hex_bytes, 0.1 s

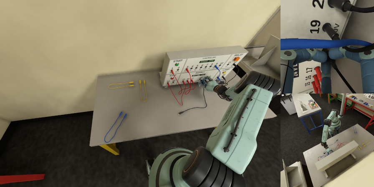R 542 696 631, -26 43 86, -22 85 -49, 7, tips 0 -9 130, 12 5 133, -12 4 133. Base. Head -9 54. Camera 762, 0 81 58, 100 0 0

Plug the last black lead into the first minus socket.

7FE7F1819800800800FFF800800800800800800800800800800800800800800
